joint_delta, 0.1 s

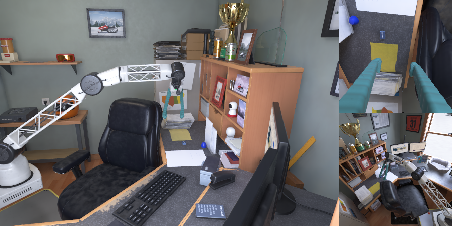R joints 47 51 37 30 91 -87, 951 -654 242, 38 33 -86, -66 75 0, 100. Torso joints 234. Camera -300 -1560 771, 76 57 -32, 60 -80 1

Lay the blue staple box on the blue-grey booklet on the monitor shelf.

R508548457515507478500
